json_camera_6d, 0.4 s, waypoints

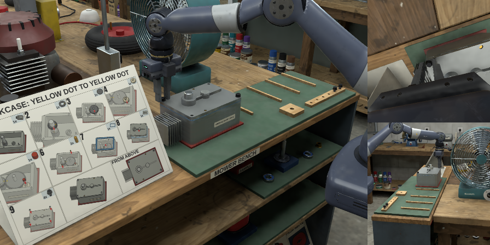R -63 -79 1257, 0 88 48, 77 -30 56, 21. Base. Camera 653, 0 -88 -48
{"arm": {"position": [-0.063, -0.079, 1.257], "rotation": [-0.634, -0.370, 0.679, 0.773, -0.300, 0.559], "gripper": 0.021}, "base": [0.000, 0.000, 0.000]}

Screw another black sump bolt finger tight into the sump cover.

{"arm": {"position": [-0.062, -0.079, 1.257], "rotation": [-0.632, -0.371, 0.680, 0.775, -0.299, 0.557], "gripper": 0.000}, "base": [0.000, 0.000, 0.000]}
